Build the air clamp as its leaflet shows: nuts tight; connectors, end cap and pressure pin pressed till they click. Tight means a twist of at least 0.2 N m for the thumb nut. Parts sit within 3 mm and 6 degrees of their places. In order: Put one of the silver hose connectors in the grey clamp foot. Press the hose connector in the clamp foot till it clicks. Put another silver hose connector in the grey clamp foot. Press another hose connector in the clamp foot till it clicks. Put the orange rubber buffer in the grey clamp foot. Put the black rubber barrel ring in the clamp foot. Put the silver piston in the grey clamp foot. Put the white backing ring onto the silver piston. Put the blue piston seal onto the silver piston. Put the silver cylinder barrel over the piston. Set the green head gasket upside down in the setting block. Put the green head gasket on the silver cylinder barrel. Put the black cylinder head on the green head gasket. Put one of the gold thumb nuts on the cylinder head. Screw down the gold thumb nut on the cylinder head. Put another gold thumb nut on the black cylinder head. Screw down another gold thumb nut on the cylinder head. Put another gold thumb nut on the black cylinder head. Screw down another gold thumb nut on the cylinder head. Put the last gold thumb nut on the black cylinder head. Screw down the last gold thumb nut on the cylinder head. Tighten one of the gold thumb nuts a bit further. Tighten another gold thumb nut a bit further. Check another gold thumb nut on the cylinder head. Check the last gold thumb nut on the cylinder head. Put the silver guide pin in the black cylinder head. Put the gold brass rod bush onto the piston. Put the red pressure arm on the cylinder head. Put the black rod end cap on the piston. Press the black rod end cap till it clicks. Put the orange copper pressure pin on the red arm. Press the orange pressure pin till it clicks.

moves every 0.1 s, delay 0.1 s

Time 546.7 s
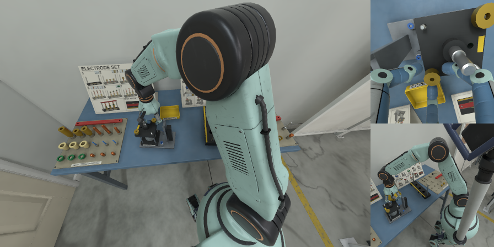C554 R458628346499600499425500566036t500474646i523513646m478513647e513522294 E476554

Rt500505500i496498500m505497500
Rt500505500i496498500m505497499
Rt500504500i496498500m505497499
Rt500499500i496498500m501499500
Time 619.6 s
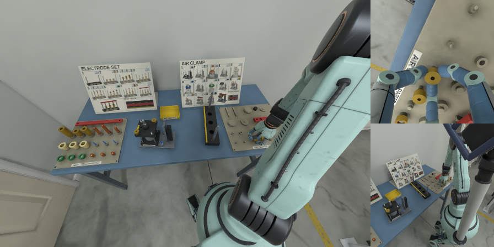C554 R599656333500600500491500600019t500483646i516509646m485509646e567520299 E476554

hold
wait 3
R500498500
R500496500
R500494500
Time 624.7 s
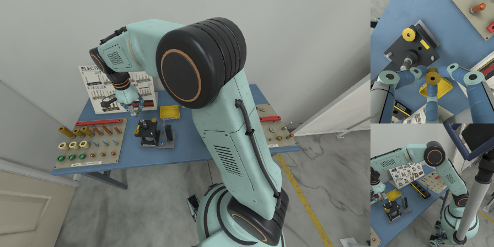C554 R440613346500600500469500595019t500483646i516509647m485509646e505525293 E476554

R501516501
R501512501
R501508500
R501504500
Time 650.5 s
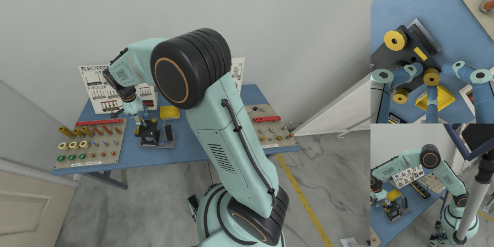C554 R440628346500600500468500595035t500475647i523513646m478513647e502529297 E476554

Rt500503500i499499500m502499500
Rt500506500i496498500m504497500
Rt500506500m504497500
Rt500506500i496498500m505497500
Ri496498500m505498500
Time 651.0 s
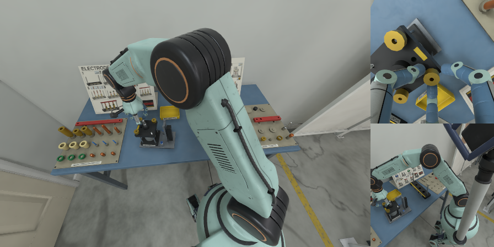C554 R440628346500600500468500595028t500480647i520512646m481511647e502529297 E476554

Rt500500499i496498500m505498500
Ri496498500m501500499
Ri496497500m500500499
Rt500503499i499499499m504498498
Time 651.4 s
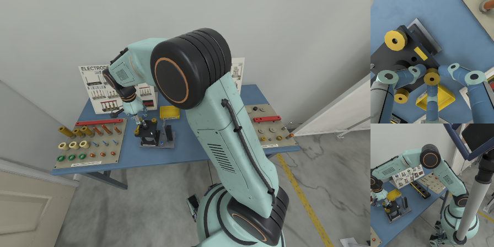C554 R440628346500600500468500595022t500480647i516510647m484510647e502529297 E476554

R500500500500510500500t500509497i492496496m511493495
R499501499500524500500t500513495i487493493m516490492
R499500499500537500500i487493493
R499500500500547500500t500512495i487492493m516490492
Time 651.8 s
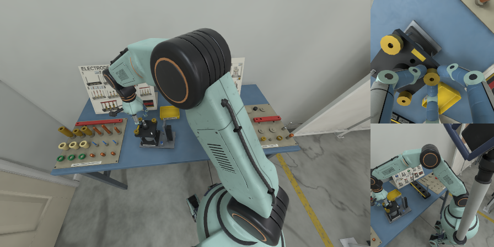C554 R440628346500600500484500599019t500482646i515509646m485509646e502529297 E476554

R499500500500552500500t500513494i485491491m518489490
R500500500500552500500t500514493i483490490m520487488
R500500500501544500500t500515492i482489488m521486487
R499499499501534500500
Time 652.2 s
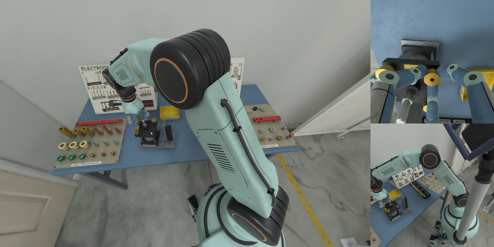C554 R440628346500600500555500583019t500483646i515509646m485510647e502530297 E476554

R499499499500520500500
R500500500500508500500m520486488
hold
R499499499t500514493i482490489
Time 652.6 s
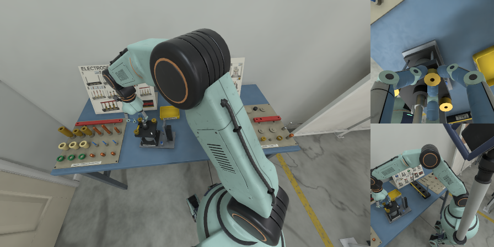C554 R440628346501600500580499560018t500483646i515509646m485510646e502529297 E476554

Rt500510496i487493493m514489492
Rt500511495i485492492m516488491
Rt500509496i487493494m513490493
Rt500503499i495498498m505497498
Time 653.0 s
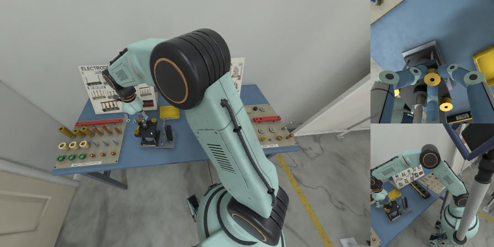C554 R440628346501600500580499560019t500483646i515509646m485510647e502529297 E476554

R500499500t500499500i501500500m499500500
Rt500497500i503501500m497501500
Rt500495499i504502499m496502499
Rt500493499i506503499m494503499
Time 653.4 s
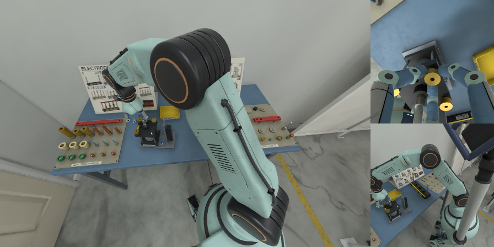C554 R440628346501600500580499560023t500481646i517510647m483511647e502529297 E476554

Rt500495500i505502500
Rm497501500
R500500500500496500500
R500500500500477500500
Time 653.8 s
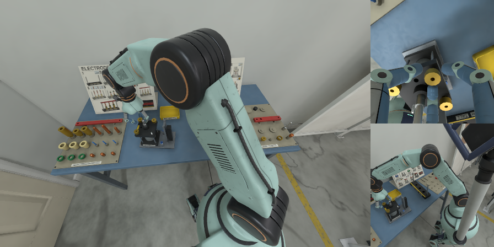C554 R440628346501600500580499560035t500475646i522512646m478513646e502529297 E476554

R500501500500456500500
R500501500499446500500
R500500500499446500500
R500500500500446500500
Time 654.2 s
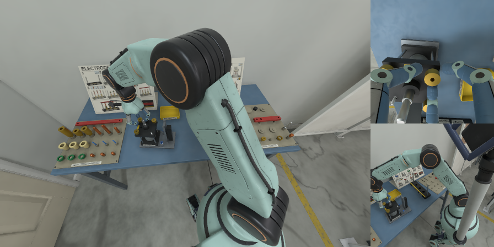C554 R440628346500600500536500593035t500474646i522512646m478513646e502529297 E476554

R500500499500449500500
R500500499500468500500
R500500500500489500500
hold
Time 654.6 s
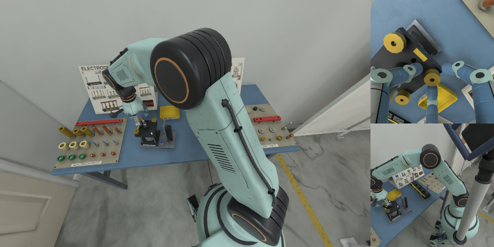C554 R440628346500600500469500595035t500474646i522512646m478513646e502529297 E476554

hold
hold
hold
Rt500504500i497499500m504498500
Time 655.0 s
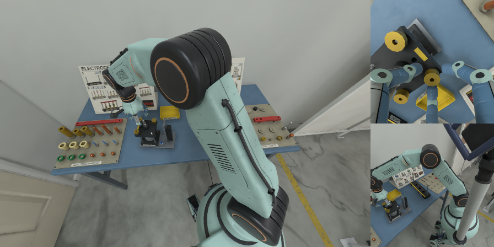C554 R440628346500600500468500595035t500474646i522512646m478513646e502529297 E476554

hold
Rt500504500i497498500m504498500
Rt500504500i497498500m504498500
Rt500504500i497498500m504497500
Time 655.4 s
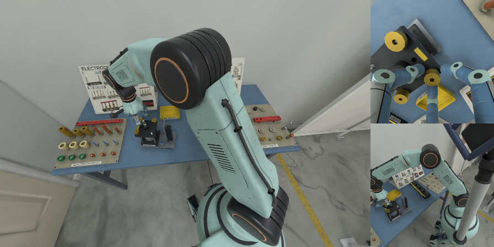C554 R440628346500600500468500595028t500478646i520511646m481511646e502529297 E476554

Rt500504500i497498500m504497500
Rt500504501i497498501m499500500
Rt500499500i497498500
Ri498499500
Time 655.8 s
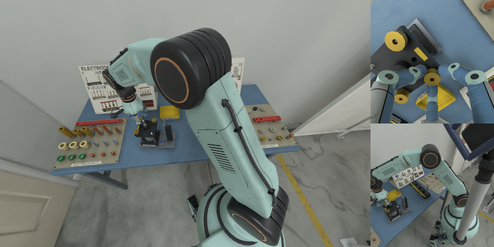C554 R440628346500600500468500595022t500482647i517509647m483510647e502529297 E476554

Rt500506497i494497497m509494496
R500501500500505500500t500513495i487493493m516491493
R500500500500518500500t500511496i488493494m514492494
R500500500500531500500t500512495i486492492m515491492
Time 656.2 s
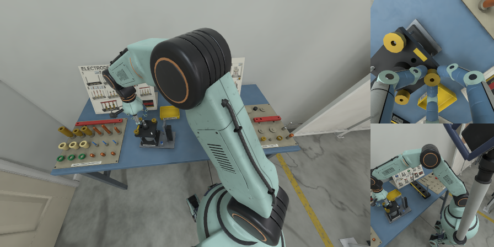C554 R440628346500600500474500597019t500483646i515508646m484510646e502529297 E476554

R500500500500543500500
R500500500500551500500t500513494i484492491m516489491
R500500500500553500500t500514493i482491489m518487489
R500500500500548500500t500516492i480490488m519486488
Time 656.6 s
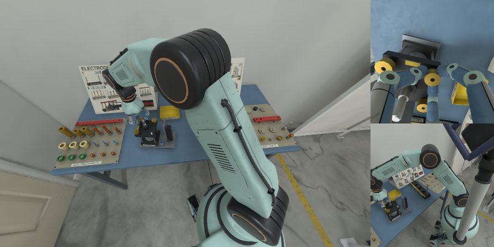C554 R440628346501600500549500587018t500484646i515508646m485510646e502529297 E476554

R500499500500538500500
R500499500501526500500
R500499500501513500500
hold
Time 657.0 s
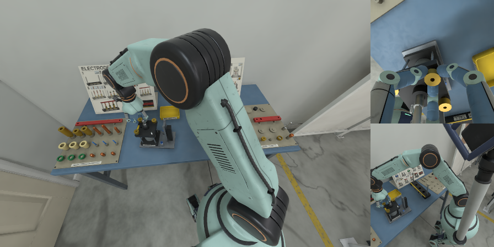C554 R440628346501600500579499561018t500484646i515508646m485510646e502529297 E476554

hold
hold
hold
hold
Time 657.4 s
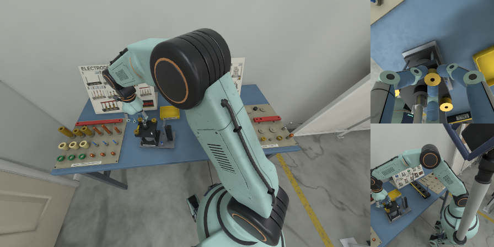C554 R440628346501600500580499560018t500484646i515508646m485510646e502529297 E476554

hold
R501498499i480491488
hold
hold
hold
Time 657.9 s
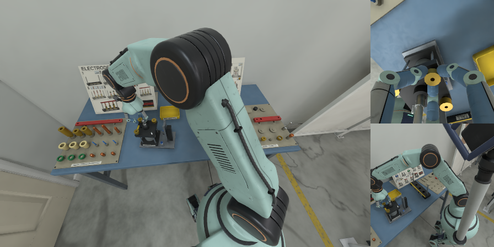C554 R440628346501600500580499560018t500484646i515508646m485510646e502529296 E476554

hold
Rt500510496i487495494m511491494
R500499500t500502499i498499499m502498499
Rt500498500i501501500m499501500
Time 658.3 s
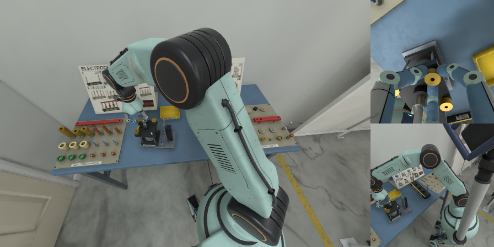C554 R440628346501600500580499560018t500483646i515508646m485510646e502529296 E476554

Rt500496500i503502500m497502500
Rt500493500i506503500m494503500
Rt500493500i506504500m494502500
Ri504503500m496501500
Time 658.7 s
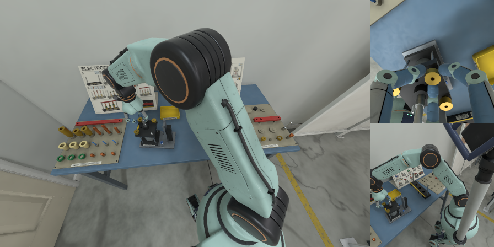C554 R440628346501600500580499560030t500477647i520511646m481513647e502529297 E476554

hold
R500500500500491500500
R500500499500470500500
R500500499499452500500
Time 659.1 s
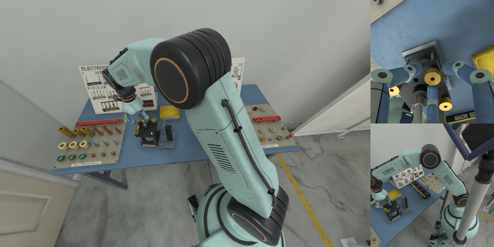C554 R440628346501600501573499569036t500474647i523513646m478513647e502529296 E476554

R500500500499446500500
R500500500500445500500
R500500500500445500500
R500500500500454500500
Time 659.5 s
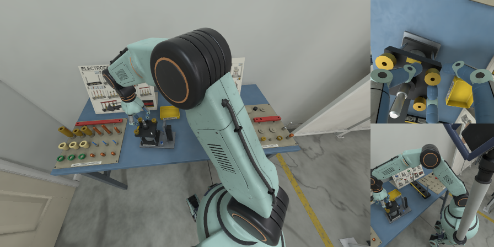C554 R440628346500600500510500599036t500474647i523513646m478513647e502529296 E476554

R500500500500475500500
hold
hold
hold
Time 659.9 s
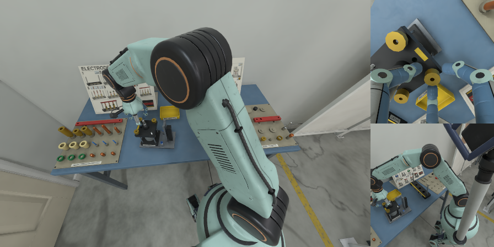C554 R440628346500600500467500595036t500474647i523513646m478513647e502529296 E476554

hold
hold
hold
R500501500
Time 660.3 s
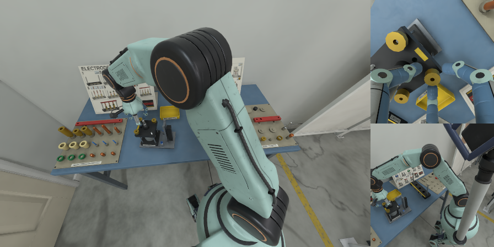C554 R440628346500600500468500595036t500474647i523513646m478513647e502529296 E476554

hold
hold
hold
hold
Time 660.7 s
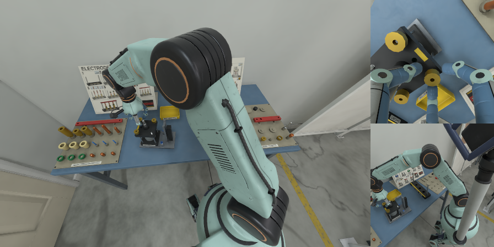C554 R440628346500600500468500595036t500474647i523513646m478513647e502529296 E476554

Rt500501500i499500500m501499500
Rt500505500i496498500m504497500
hold
Rt500505500i496498500m505497500
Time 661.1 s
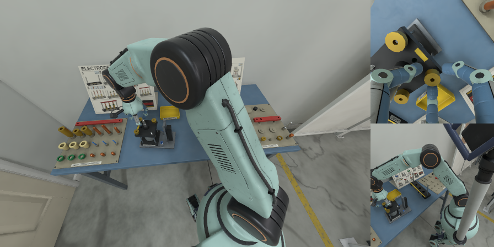C554 R440628346500600500468500595031t500477647i521512647m480512647e502529296 E476554

Rt500505500i496498500m505497500
Rt500505500i496498500m501500500
Rt500505500i496497500
Rt500500499i496497500
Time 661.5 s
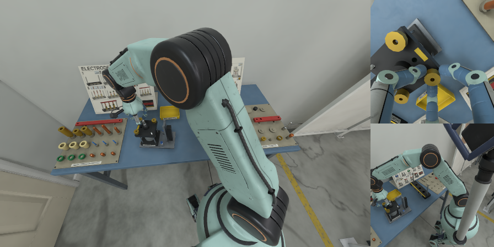C554 R440628346500600500468500595023t500482647i517510647m482510647e502529296 E476554

Rt500504498i495497498m507496497
Rt500510496i489494494m515491493
Rt500512494i486492491m517490491
Rt500512495
hold
R500499500500509500500m517491491
